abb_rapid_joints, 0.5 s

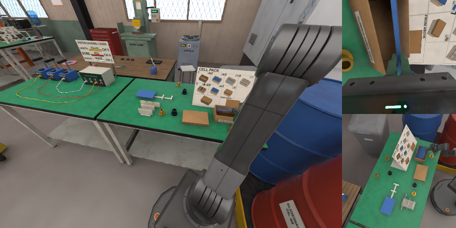R joints -1 30 114 -55 -22 -52, 606 39 99, 71 32 -63, 57 26 77, 7. Torso joints 405. Base. Camera -102 50 602, 59 44 -68, 60 -80 0
MoveAbsJ [-0.8,30.4,114.0,-55.4,-21.9,-52.3], vmax, fine, tool0;
g_MoveTo 7.0;
Set_torso [405.0];
Set_base [0.0,0.0,0.0];

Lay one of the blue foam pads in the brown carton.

MoveAbsJ [-2.1,33.7,113.4,-47.9,-22.9,-59.1], vmax, fine, tool0;
g_MoveTo 0.0;
